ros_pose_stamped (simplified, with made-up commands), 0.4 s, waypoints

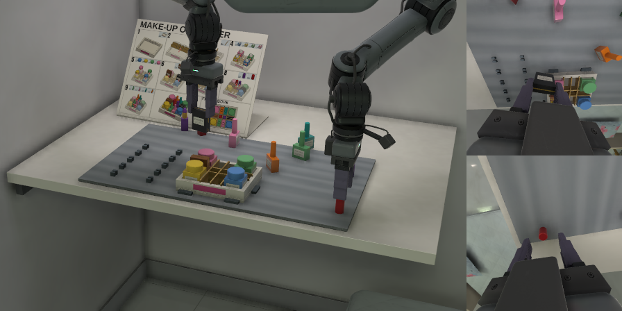R 59 -155 69, 0 0 -100, 89 -46 0, 56. L 350 132 154, 1 0 -100, -66 -75 -1, 43. Base. Camera -1319 312 767, 90 -14 -40, -14 -99 3
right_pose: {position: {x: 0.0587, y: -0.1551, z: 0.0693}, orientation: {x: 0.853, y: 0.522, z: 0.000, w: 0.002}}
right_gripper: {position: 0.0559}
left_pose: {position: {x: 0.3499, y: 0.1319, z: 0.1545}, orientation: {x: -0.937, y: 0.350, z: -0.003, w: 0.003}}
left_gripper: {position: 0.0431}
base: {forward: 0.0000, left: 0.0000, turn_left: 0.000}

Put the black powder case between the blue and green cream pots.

right_pose: {position: {x: 0.0586, y: -0.1551, z: 0.0689}, orientation: {x: 0.853, y: 0.522, z: 0.000, w: 0.002}}
left_pose: {position: {x: 0.2128, y: 0.0618, z: 0.1502}, orientation: {x: -0.969, y: 0.248, z: 0.002, w: 0.001}}
left_gripper: {position: 0.0331}
base: {forward: 0.0001, left: 0.0001, turn_left: 0.000}
